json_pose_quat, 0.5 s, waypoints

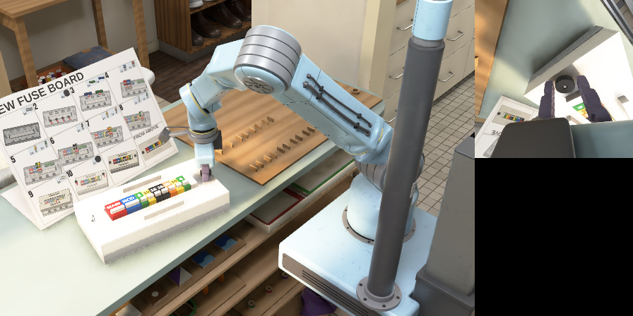R 436 191 78, 1 -1 -100, -76 65 -1, 33. Base. Camera -423 960 948, 56 -58 -59, -72 -69 -1
{"arm": {"position": [0.436, 0.191, 0.078], "rotation": [0.001, -0.417, 0.909, -0.006], "gripper": 0.033}, "base": [0.000, 0.000, 0.000]}

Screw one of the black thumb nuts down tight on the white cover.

{"arm": {"position": [0.440, 0.201, 0.078], "rotation": [-0.001, -0.726, 0.688, -0.007]}}
